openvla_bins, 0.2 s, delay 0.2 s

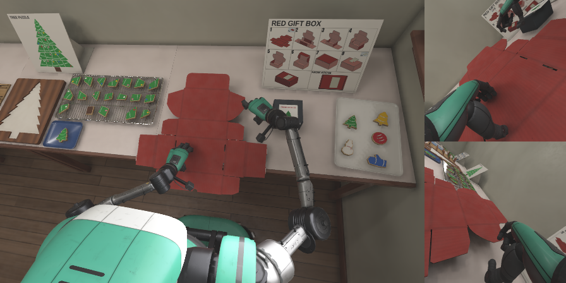R 162 -118 989, -11 8 99, -64 -77 -1, 29, tips 16 16 107, 16 77 108, 6 44 74, -10 40 67, -21 39 60. L -109 78 1007, 15 15 98, -30 95 -9, 69, tips 15 -5 125, 21 -89 125, 4 -89 125, -12 -90 122, -27 -90 109. Base. Camera 1764, -12 -37 -92

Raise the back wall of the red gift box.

125 120 137 142 115 114 77 128 128 128 128 128 128 128 128 128 128 128 128 128 128 128 128 128 128 128 128 128 188 128 128 128 128 128 128 128 128 128 128 128 128 128 128 128 128 128 128
